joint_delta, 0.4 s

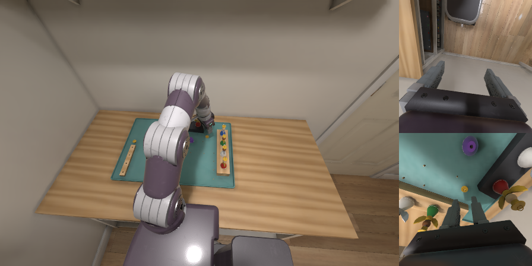R joints 101 43 21 81 -17 27 57, -60 -659 884, -16 -12 -98, 60 -80 0, 29. L joints -16 3 28 95 0 54 16, 403 88 1075, 0 0 -100, 0 100 0, 94. Torso joints 727. Base. Head -86 52. Camera -55 -78 1596, 4 -61 -79, -100 -7 0

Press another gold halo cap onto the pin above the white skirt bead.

R499532513481481474521500 B500500500 E501500
